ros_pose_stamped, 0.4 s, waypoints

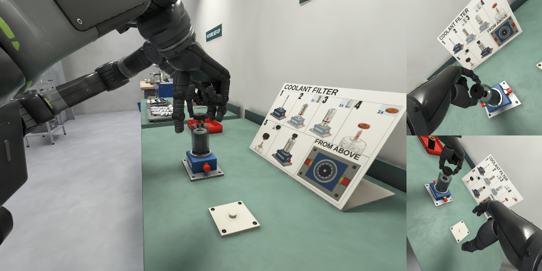R 540 -153 1089, 0 0 -100, 86 50 0, 83, tips 15 -3 125, 24 96 126, 6 96 125, -10 40 66, -21 39 60. L 607 91 1045, 0 0 -100, -100 0 0, 15, tips 0 -26 125, 30 -67 126, 6 -44 70, -10 -41 63, -22 -41 57. Camera 440 -516 1183, 27 91 -32, 96 -29 -3
right_pose: {position: {x: 0.5397, y: -0.1530, z: 1.0890}, orientation: {x: -0.498, y: -0.867, z: -0.002, w: 0.000}}
right_gripper: {position: 0.0835}
right_thumb: {thumb_x: 0.0155, thumb_y: -0.0026, thumb_z: 0.1246}
right_index: {index_x: 0.0242, index_y: 0.0957, index_z: 0.1258}
right_middle: {middle_x: 0.0063, middle_y: 0.0961, middle_z: 0.1254}
right_ring: {ring_x: -0.0096, ring_y: 0.0403, ring_z: 0.0660}
right_little: {little_x: -0.0214, little_y: 0.0391, little_z: 0.0596}
left_pose: {position: {x: 0.6071, y: 0.0907, z: 1.0450}, orientation: {x: -0.708, y: 0.706, z: 0.001, w: 0.000}}
left_gripper: {position: 0.0148}
left_thumb: {thumb_x: 0.0005, thumb_y: -0.0257, thumb_z: 0.1250}
left_index: {index_x: 0.0302, index_y: -0.0669, index_z: 0.1260}
left_middle: {middle_x: 0.0063, middle_y: -0.0442, middle_z: 0.0697}
left_ring: {ring_x: -0.0098, ring_y: -0.0412, ring_z: 0.0627}
left_little: {little_x: -0.0218, little_y: -0.0409, little_z: 0.0567}

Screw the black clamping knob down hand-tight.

right_pose: {position: {x: 0.5399, y: -0.1529, z: 1.0889}, orientation: {x: -0.498, y: -0.867, z: -0.002, w: 0.000}}
right_gripper: {position: 0.0839}
right_thumb: {thumb_x: 0.0156, thumb_y: -0.0025, thumb_z: 0.1246}
right_index: {index_x: 0.0242, index_y: 0.0959, index_z: 0.1258}
right_middle: {middle_x: 0.0062, middle_y: 0.0963, middle_z: 0.1253}
right_ring: {ring_x: -0.0096, ring_y: 0.0395, ring_z: 0.0654}
right_little: {little_x: -0.0208, little_y: 0.0395, little_z: 0.0591}
left_pose: {position: {x: 0.6074, y: 0.0908, z: 1.0444}, orientation: {x: -0.707, y: 0.707, z: 0.000, w: 0.000}}
left_gripper: {position: 0.0165}
left_thumb: {thumb_x: -0.0052, thumb_y: -0.0240, thumb_z: 0.1247}
left_index: {index_x: 0.0345, index_y: -0.0693, index_z: 0.1258}
left_middle: {middle_x: 0.0063, middle_y: -0.0442, middle_z: 0.0698}
left_ring: {ring_x: -0.0098, ring_y: -0.0412, ring_z: 0.0628}
left_little: {little_x: -0.0216, little_y: -0.0409, little_z: 0.0567}
